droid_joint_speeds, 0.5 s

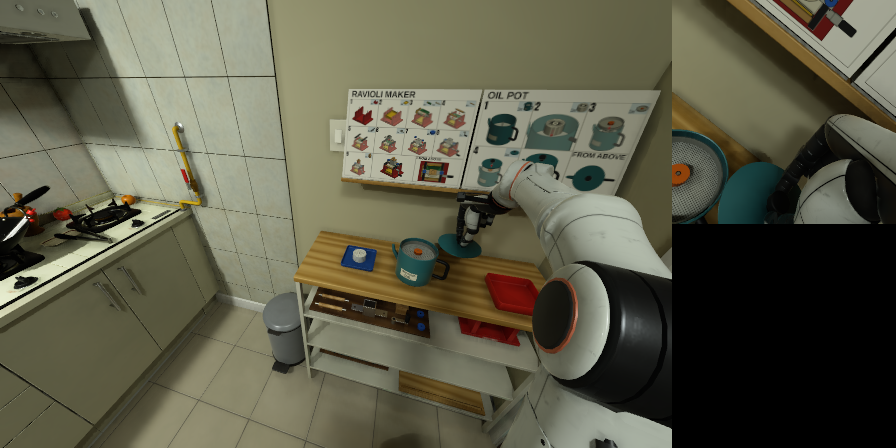R joints 16 12 86 0 52 -36, 705 -127 984, 4 1 -100, 100 -1 4, 10, tips 21 45 176, 23 87 178, 9 64 88, -14 61 80, -31 59 72. Torso joints 330. Camera 29 173 1419, 83 16 -53, 19 -98 0

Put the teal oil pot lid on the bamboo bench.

[0.06, 0.28, 0.01, 0.19, -0.33, -0.03, 1.00, 0.000, 0.000, 0.000, 0.000, 0.000, 0.000, 0.000, 0.000, 0.000, 0.000, 0.000, 0.000, 0.000, 0.000, 0.000, 0.000]
